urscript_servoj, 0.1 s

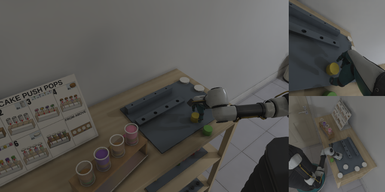R joints -22 35 117 -5 -89 87, 289 -453 45, -1 0 -100, 31 -95 0, 40, tips 15 9 124, 15 84 125, 6 44 74, -10 40 66, -21 39 60. Torso joints 459. Base. Camera 453 327 803, 9 -76 -65, -99 -12 1
servoj([-0.3859, 0.6032, 2.0361, -0.0928, -1.5479, 1.5156])
rq_move(149)
set_thumb([0.015, 0.009, 0.124])
set_index([0.015, 0.084, 0.125])
set_middle([0.006, 0.044, 0.074])
set_ring([-0.010, 0.040, 0.066])
set_little([-0.021, 0.039, 0.060])
set_torso([0.459])
set_base([0.000, 0.000, 0.0000])

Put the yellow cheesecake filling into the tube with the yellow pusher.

servoj([-0.3761, 0.5907, 2.0287, -0.1013, -1.5476, 1.5050])
set_index([0.014, 0.084, 0.125])
set_base([0.000, 0.000, 0.0001])
